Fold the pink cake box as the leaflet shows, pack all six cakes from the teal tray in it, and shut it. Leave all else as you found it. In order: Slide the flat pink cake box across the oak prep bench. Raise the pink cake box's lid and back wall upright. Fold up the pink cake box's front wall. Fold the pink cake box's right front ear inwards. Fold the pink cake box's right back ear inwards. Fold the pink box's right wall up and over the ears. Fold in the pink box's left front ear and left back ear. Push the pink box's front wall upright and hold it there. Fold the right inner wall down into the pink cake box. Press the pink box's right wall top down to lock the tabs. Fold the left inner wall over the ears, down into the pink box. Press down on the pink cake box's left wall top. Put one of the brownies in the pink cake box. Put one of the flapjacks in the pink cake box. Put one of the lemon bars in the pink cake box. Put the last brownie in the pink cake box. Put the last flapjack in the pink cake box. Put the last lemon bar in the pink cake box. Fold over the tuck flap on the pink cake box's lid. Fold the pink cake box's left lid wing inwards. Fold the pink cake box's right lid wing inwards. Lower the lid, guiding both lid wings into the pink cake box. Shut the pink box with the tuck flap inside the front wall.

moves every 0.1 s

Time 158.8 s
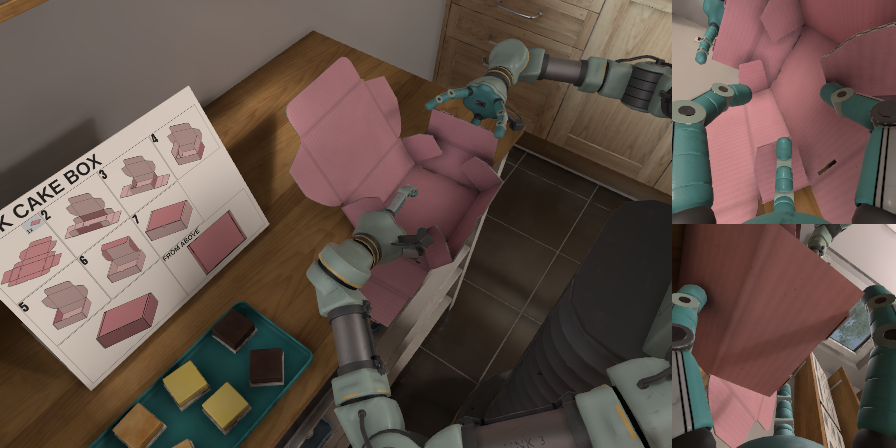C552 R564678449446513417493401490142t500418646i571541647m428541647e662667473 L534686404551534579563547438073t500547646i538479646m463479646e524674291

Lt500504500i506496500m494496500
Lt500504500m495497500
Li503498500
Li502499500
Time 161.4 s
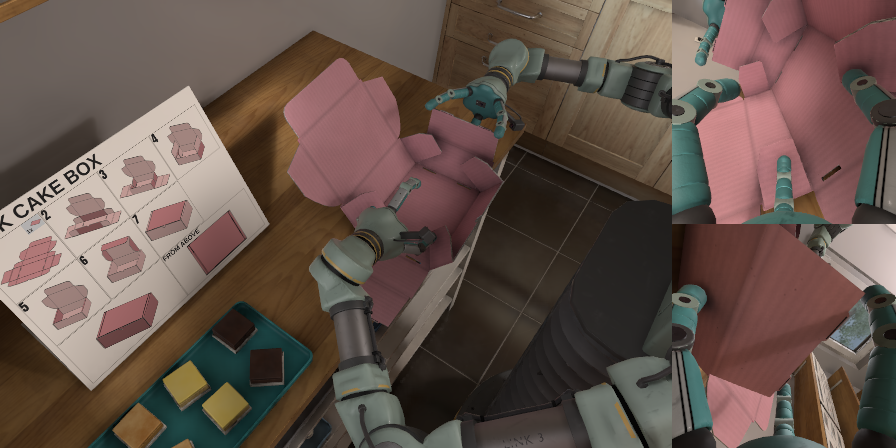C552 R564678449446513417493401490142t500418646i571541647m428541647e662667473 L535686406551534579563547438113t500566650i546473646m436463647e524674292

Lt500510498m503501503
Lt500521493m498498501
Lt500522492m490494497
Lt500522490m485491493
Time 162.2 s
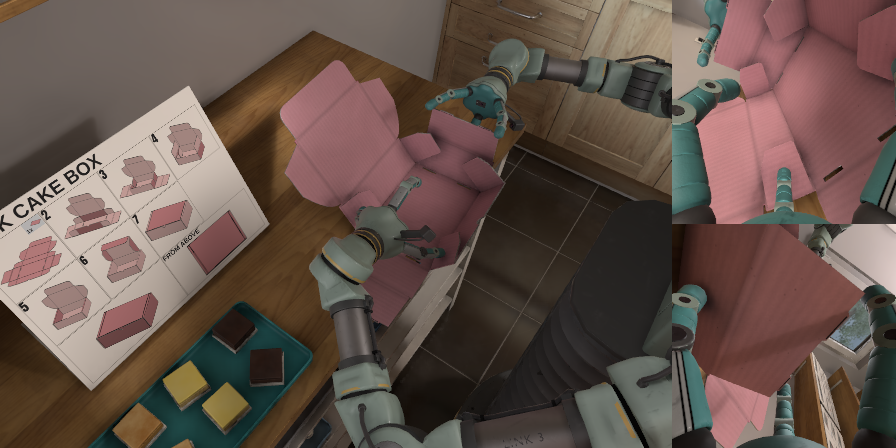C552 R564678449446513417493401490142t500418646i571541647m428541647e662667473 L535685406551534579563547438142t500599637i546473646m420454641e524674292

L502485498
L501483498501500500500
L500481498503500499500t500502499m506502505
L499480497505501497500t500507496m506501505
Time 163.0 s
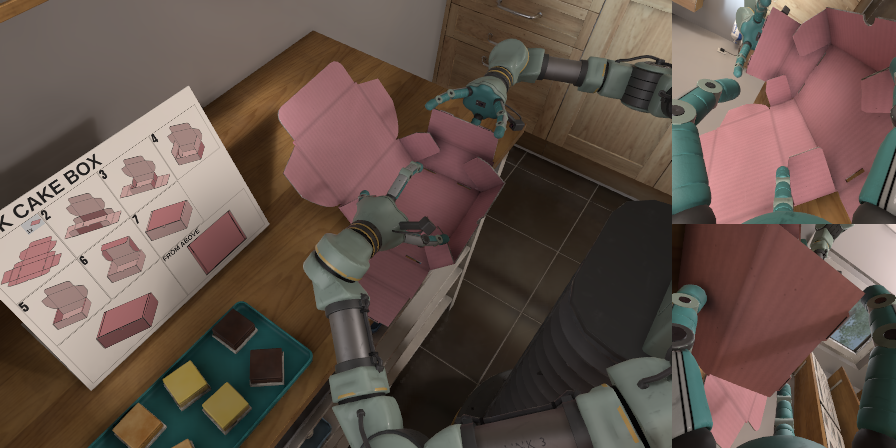C552 R564678449446513417493401490142t500418646i571541647m428541647e662667473 L534674404553525581565549442142t500598638i546473646m421453642e523672290

L500487495
Lt500495503m501500501
hold
hold
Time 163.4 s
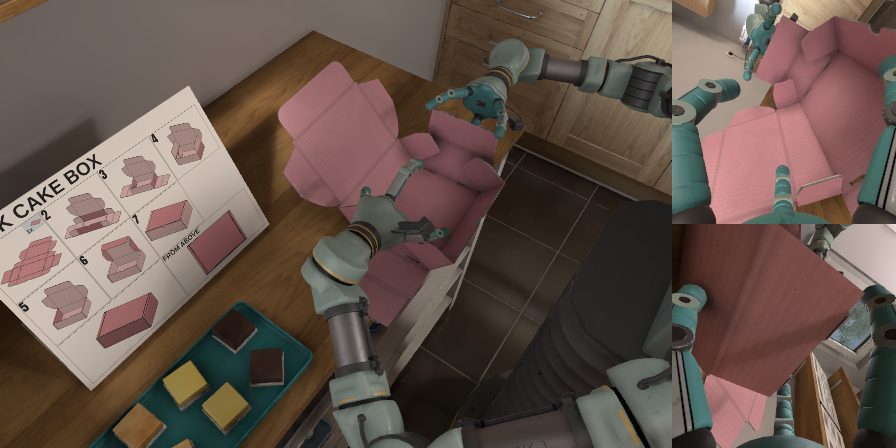C552 R564678449446513417493401490142t500418646i571541647m428541647e662667473 L534671403554520582566549444142t500592641i546473646m422453643e524673289

hold
Lt500496502m502502501
Lt500507496m492497495
Lt500517487m490496493
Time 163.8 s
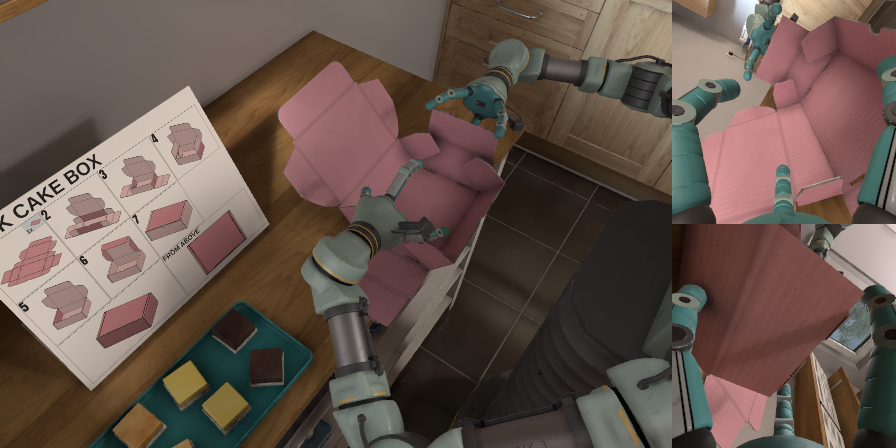C552 R564678449446512417493401490142t500418646i571541647m428541647e662667473 L534671403554520582566549444142t500594640i546473646m419452642e524673289

Lt500519486m490496493
Lt500514488m494498495
Lt500506494m494497495
Lm494497495
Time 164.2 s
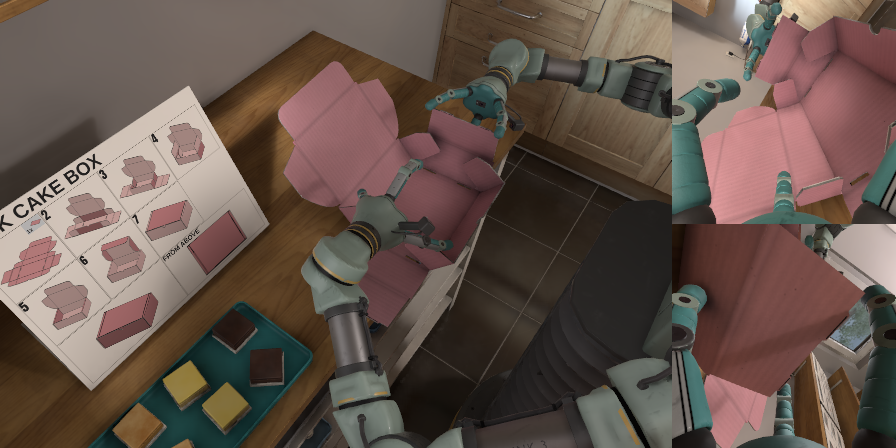C552 R564678449446513417493401490142t500418646i571541647m428541647e662667473 L534671403554520582566549444142t500611627i546473646m415451639e524673289

Lm495497495
Lm495497495
Lm495497495
hold
Lm495497495
Lm495497495
Lm495497495
Lm495497495
Lm495497495
Lm495497495
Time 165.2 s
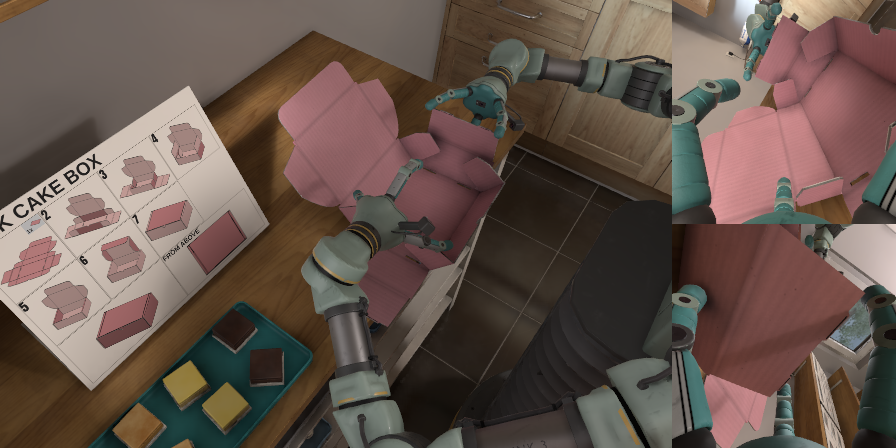C552 R564678449446513417493401490142t500418646i571541647m428541647e662667473 L534671403554520582566549444142t500611626i546473646m409448634e524673289

Lm495497495
Lm495497495
Lm495497495
Lm495497494
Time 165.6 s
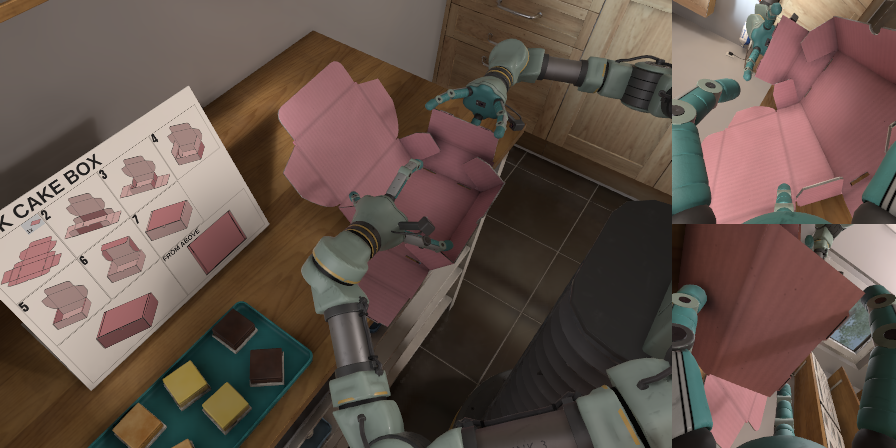C552 R564678449446513417493401490142t500418646i571541647m428541647e662667473 L534671403554520582566549444142t500611626i546473646m403444628e524673289

Lm497498496
Lm499499499
L499499500m501500501
L496501502
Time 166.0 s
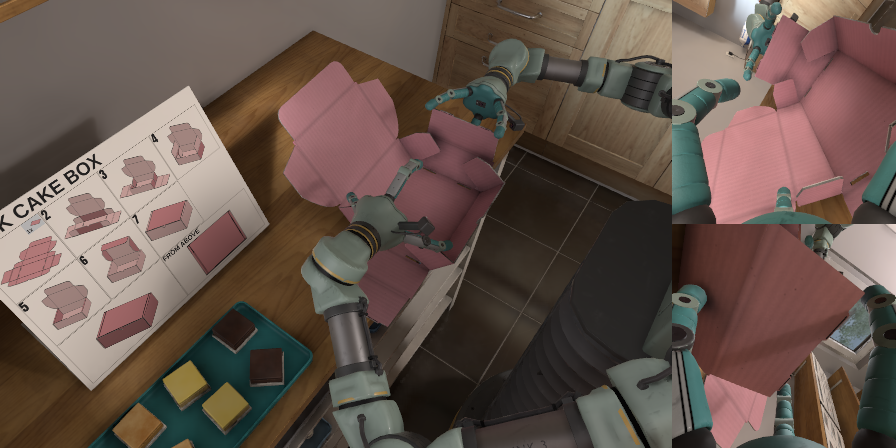C552 R564678449446513417493401490142t500418646i571541647m428541647e662667473 L534671403554520582566549444142t500612626i546473646m401443626e524673289

L495502503499500500500m501501501
L495504503
L497505501
L500506500
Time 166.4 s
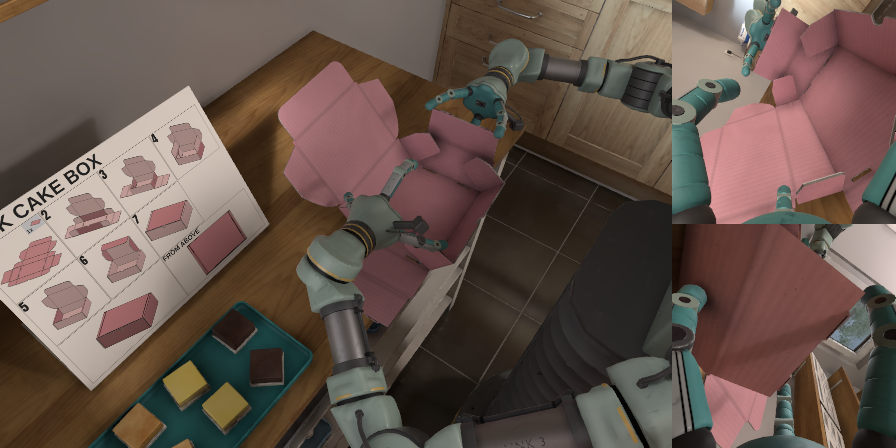C552 R564678449446512417493401490142t500418646i571541647m428541647e662667473 L532672404554521581566549443142t500612626i546473646m402444627e524673291

L501507499
L501508499
L500507499
hold
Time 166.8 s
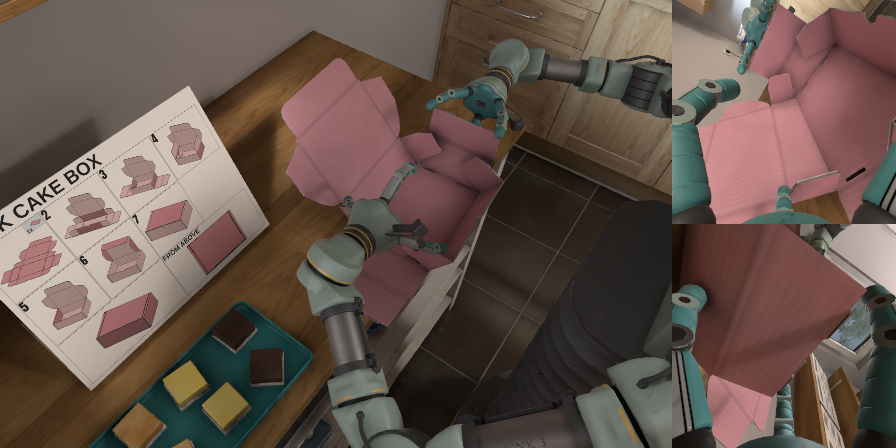C552 R564678449446512417493401490142t500418646i571541647m428541647e662667473 L532674404554521581567548443142t500611626i546473646m402444627e524674291

Lt500501500
R500499499 L501502499m501500501
Lm501501501
Lm502502502
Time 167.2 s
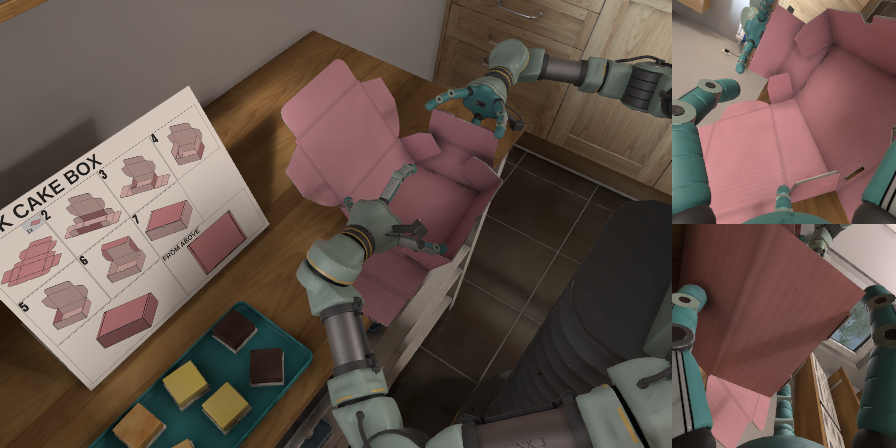C552 R564678449446512417493401490142t500418646i571541647m428541647e662667473 L532675404554522581567547443142t500612627i546473646m403444627e524674291

hold
Lt500499500m501502501
Lt500498501m499501500
hold
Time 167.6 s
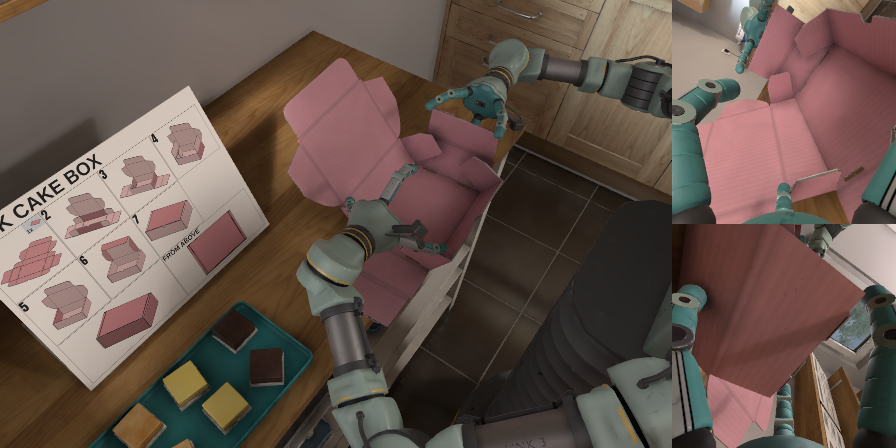C552 R564678449446513417493401490142t500418646i571541647m428541647e662667473 L532675404554522581567547443142t500610627i546473646m404445629e524674291

hold
hold
Lt500495505m507504507
Lt500492508m510505509
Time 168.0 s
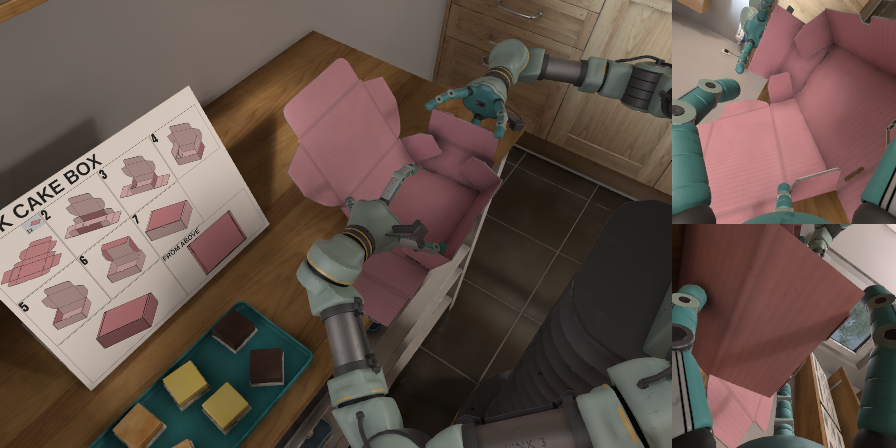C552 R564678449446513417493401490142t500418646i571541647m428541647e662667473 L532675404554522581567547443142t500607630i546473646m406446631e524674291

Lm508504507
Lt500498502m502501501
Lt500497502m504503503
hold
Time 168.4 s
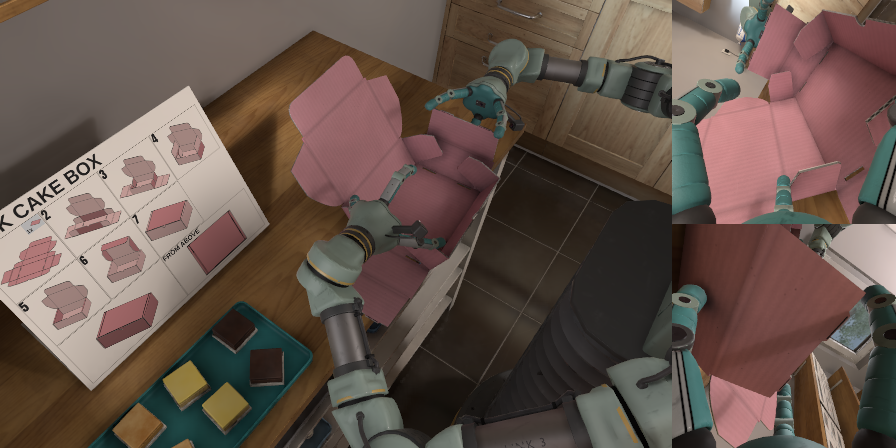C552 R564678449446513417493401490142t500418646i571541647m428541647e662667473 L532675404554521581567548443142t500601636i546473646m412449636e524674291

hold
Lm502501502
hold
hold
hold
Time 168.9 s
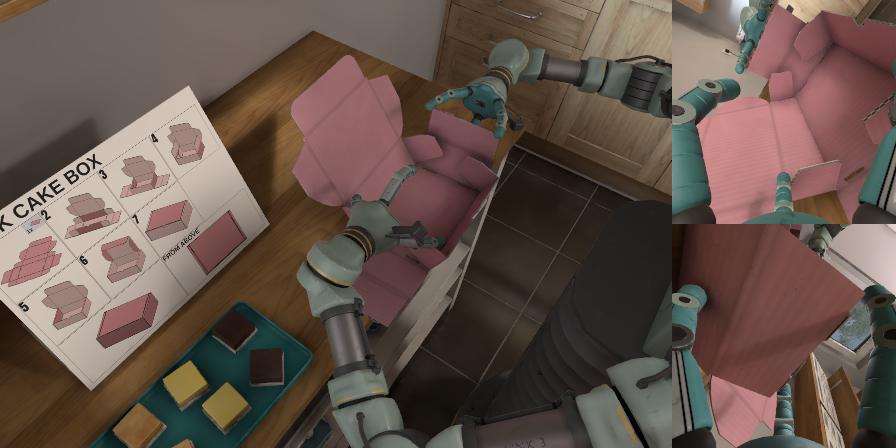C552 R564678449446513417493401490142t500418646i571541647m428541647e662667473 L532675404554521581567548443142t500599637i546473646m415450638e524674291

L501500499
Rt500500501 L501501498
L501502497
Rt500501500 L501503495
Rt500501500 L501503495
L502504496t500502499
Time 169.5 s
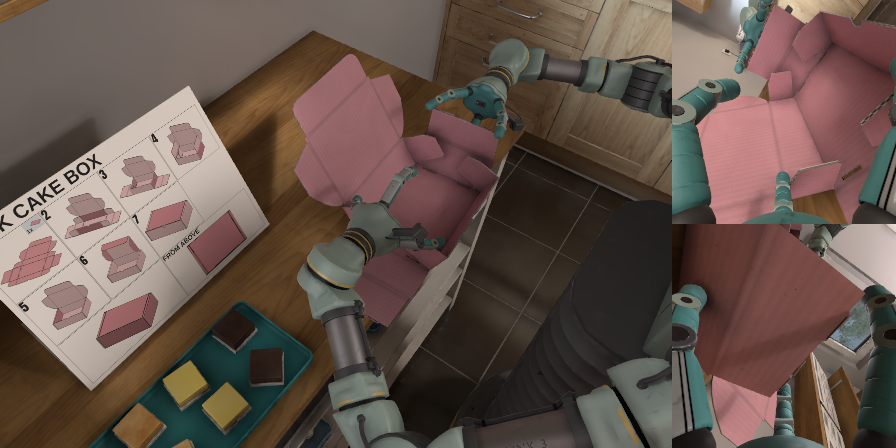C552 R564678449446513417493401490142t500418647i571541647m428541647e662667473 L532676403554521581567548443142t500598638i546473646m416450638e524675290

hold
L501503498m498501499
hold
hold
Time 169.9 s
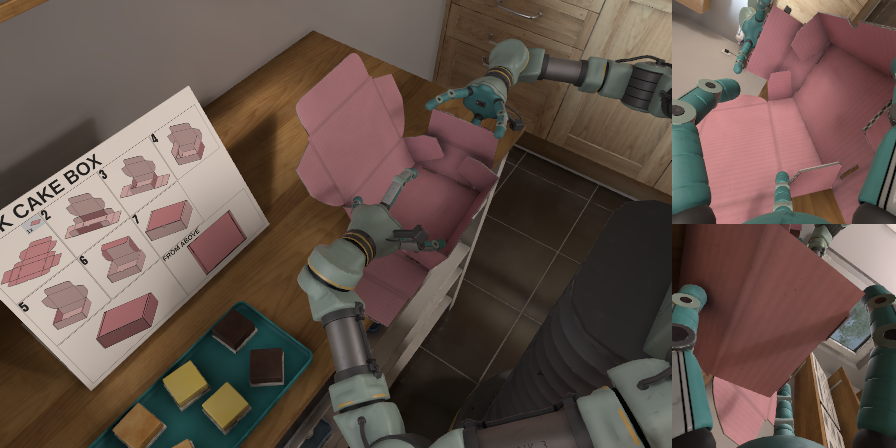C552 R564678449446513417493401490142t500418647i571541647m428541647e662667473 L532676403554521581567548443142t500599638i546473646m416449638e525675289

hold
hold
hold
hold
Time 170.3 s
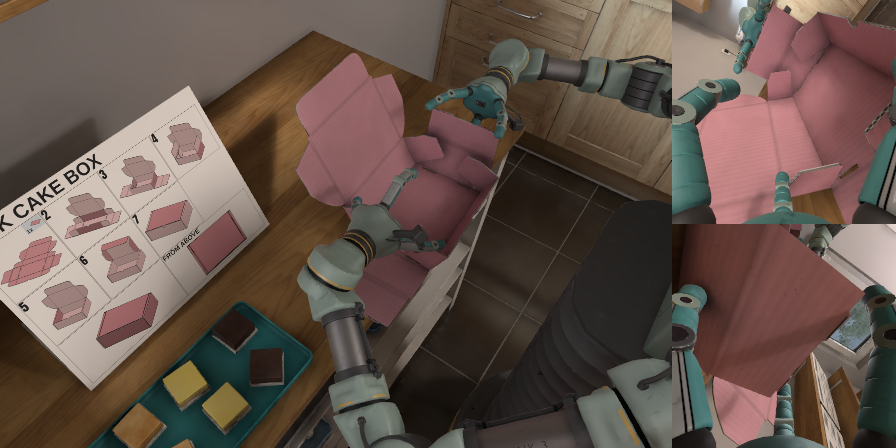C552 R564678449446513417493401490142t500418647i571541647m428541647e662667473 L532676403554522581567548443142t500599637i546473646m416449638e525675289

Lt500493504m501503501
Lt500486507m510510507
Rt500500499 Lt500481509
Lt500483507
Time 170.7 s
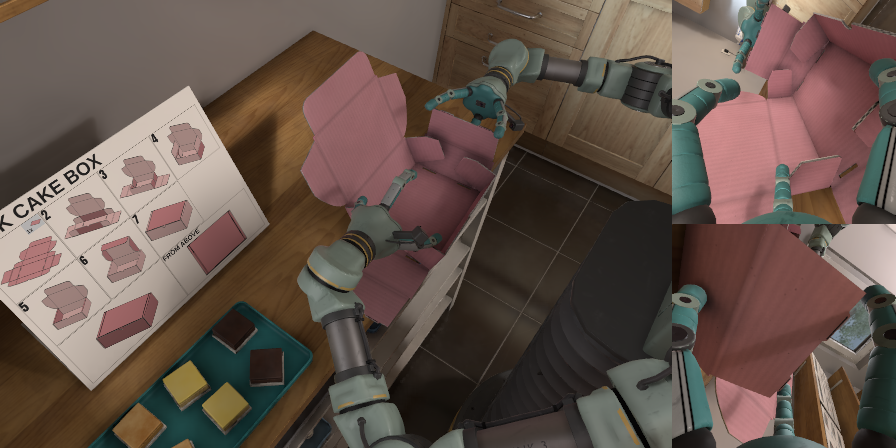C552 R564678449446513417493401490142t500418646i571541647m428541647e662667473 L532677403554522581566549443133t500584645i546473646m426455644e525675289

Lt500492503
Lt500504499
Rt500500501 Lt500509496
Lt500512494
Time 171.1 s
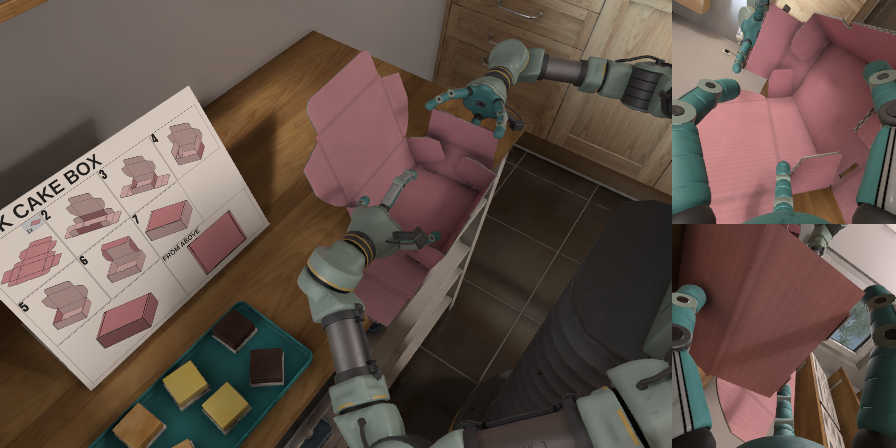C552 R564678449446512417493401490142t500418646i571541647m428541647e662667473 L532677403554521581566549443132t500584645i546473646m427457645e525675289

Lt500513493
hold
Lt500503499
Lt500496503
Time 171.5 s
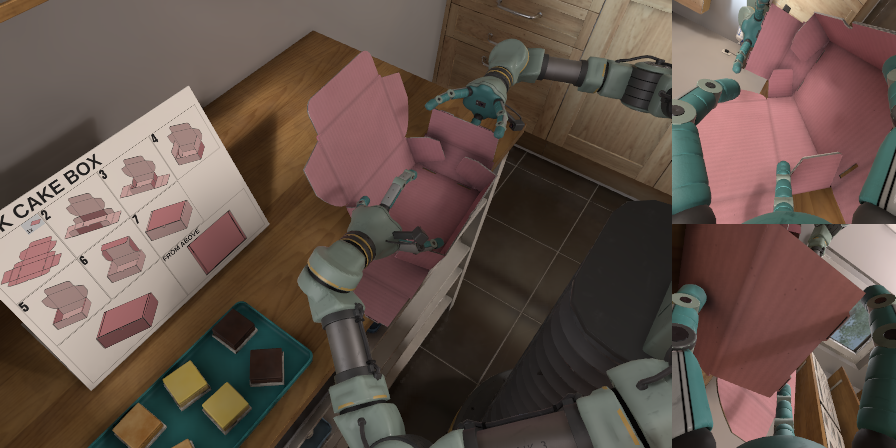C552 R564678449446513417493401490142t500418647i571541647m428541647e662667473 L532677403554521581566549443139t500595640i546473646m427457645e525675289

Lt500490506
Lt500495503
Lt500502499
hold
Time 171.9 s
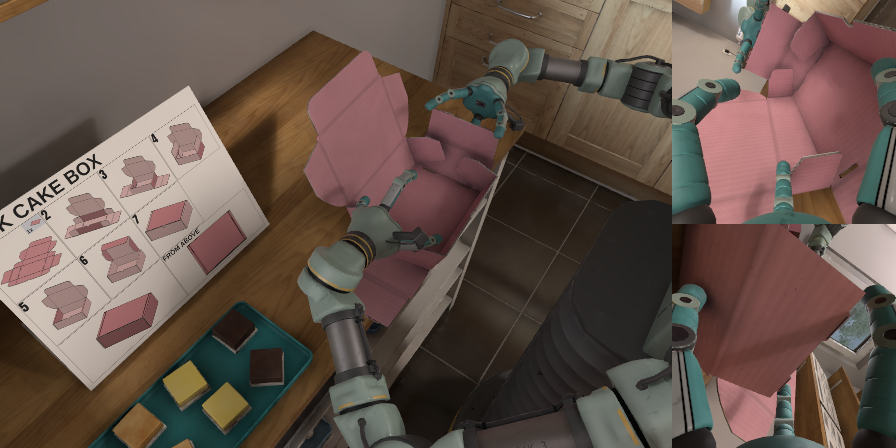C552 R564678449446513417493401490142t500418647i571541647m428541647e662667473 L532677403554521581566549443135t500589643i546473646m427457645e525675289

L501500498
L501502497
L500503496
L500504495t500503498
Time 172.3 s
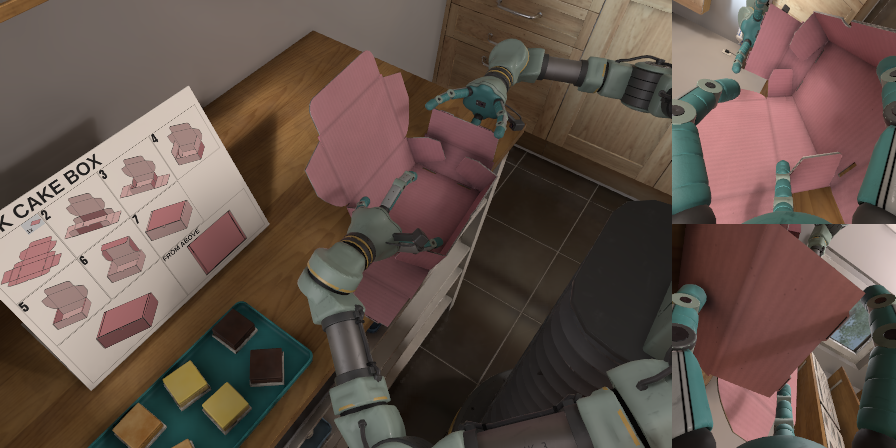C552 R564678449446513417493401490142t500418647i571541647m428541647e662667473 L532677402554521581566549443136t500592642i546473646m428457646e525675289

L499505494t500502499
L499506493t500501500
L499505494t500497502
Lt500495503
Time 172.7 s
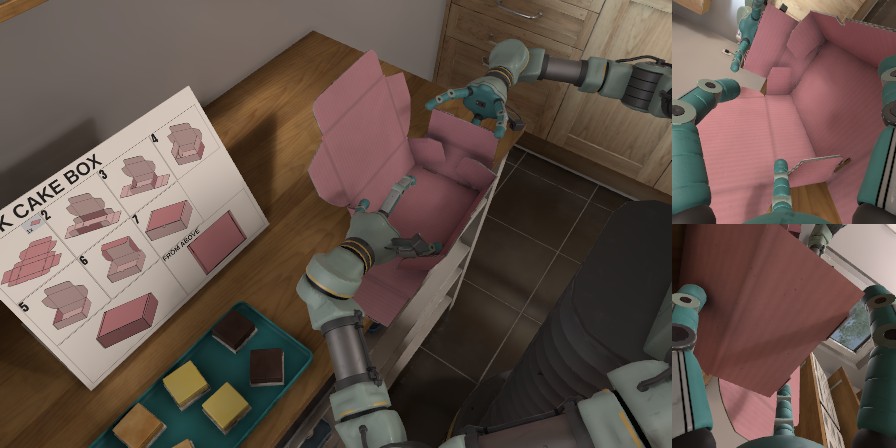C552 R564678449446513417493401490142t500418647i571541647m428541647e662667473 L532678400554521582566550444136t500593642i546473646m431455646e525675287

Lt500496502
Lt500499501
Lt500503498
hold
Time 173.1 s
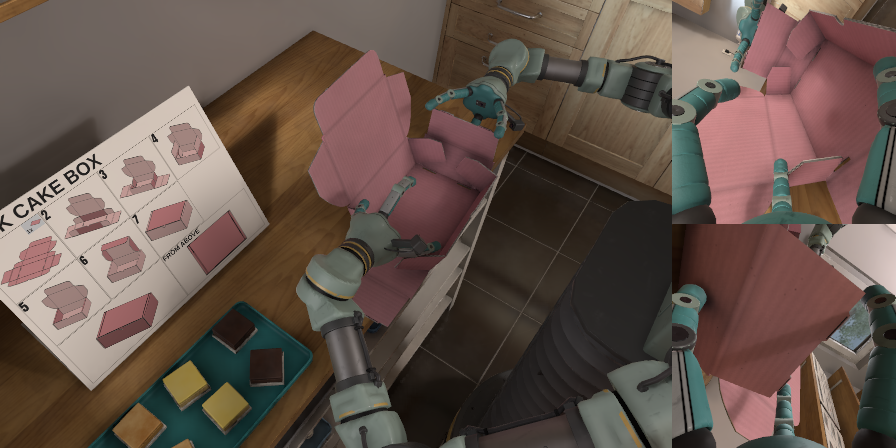C552 R564678449446513417493401490142t500418647i571541647m428541647e662667473 L531678400554521582566550444134t500590643i546473646m432455646e525675287

Lt500505497
L500501499499500495500t500507496
L500500499499500492500t500505497
L499499499500500490500
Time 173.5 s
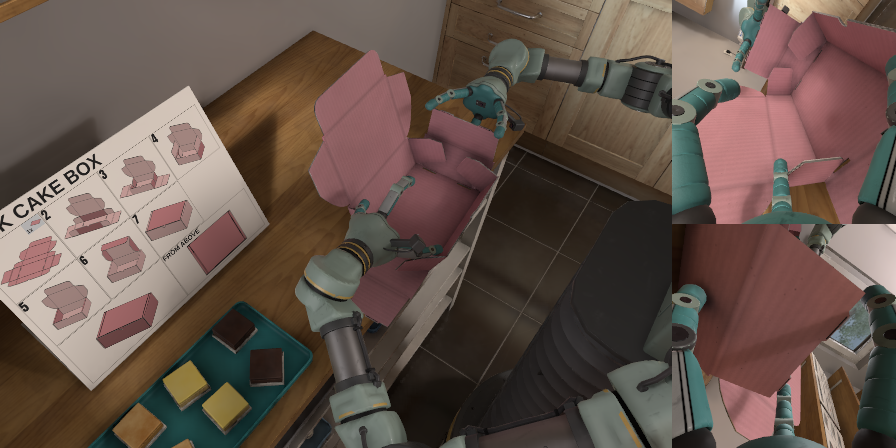C552 R564678449446513417493401490142t500418647i571541647m428541647e662667473 L531678400554520582567549444138t500597639i546473646m432455646e525676287

L499498499500500489500t500498501
L498498499500500489500t500496502
L498498499499499489500t500496502
Rt500501500 L499499499499499489500
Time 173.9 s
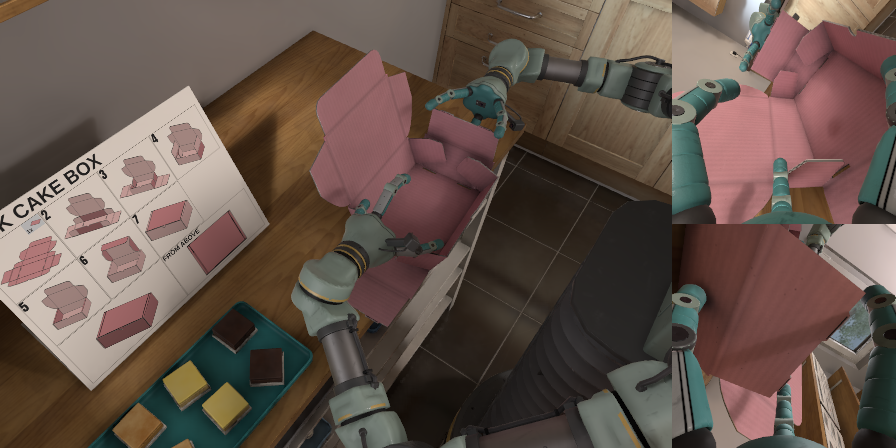C552 R564678449446513417493401490142t500418647i571541647m428541647e662667473 L530676400556514582571543444136t500594641i546473646m433455647e526677288

L500500498500499489500
L502501497500500489500e507512503
L503502496500500490500
L503502496500500492500
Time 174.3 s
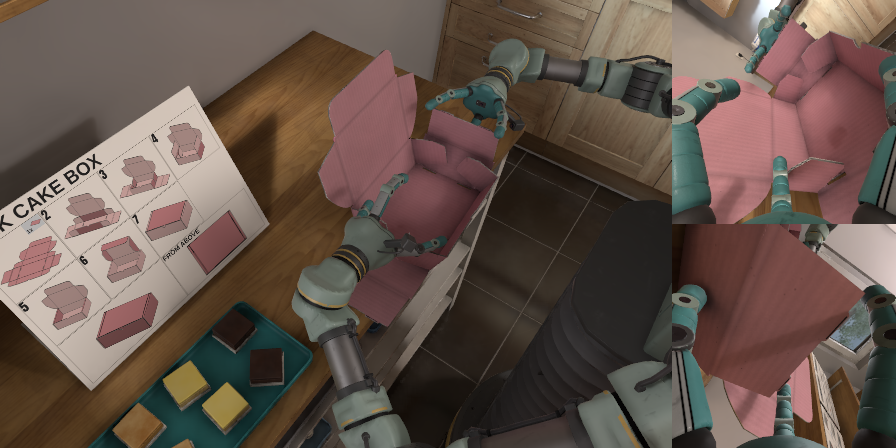C552 R564678449446513417493401490142t500418646i571541647m428541647e662667473 L531675399556508582575536445133t500593641i546473646m435456648e528680288

hold
hold
hold
Lt500496502
Lt500509494
